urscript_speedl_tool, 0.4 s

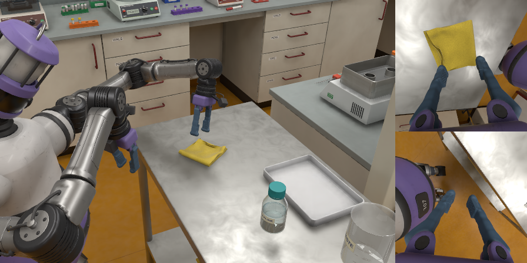R -181 647 857, 10 98 19, 85 1 -52, 26. L 9 757 1197, -13 95 -28, -50 -31 -81, 61. Camera 842, 0 54 84, 100 0 0

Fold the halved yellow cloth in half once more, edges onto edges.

speedl(in_tool([0.000, 0.000, 0.000, 0.00, 0.00, 0.00]), a=5) # right
rq_move(188) # right
speedl(in_tool([0.025, -0.018, 0.014, 0.20, -0.01, 0.05]), a=5) # left
rq_move(146) # left
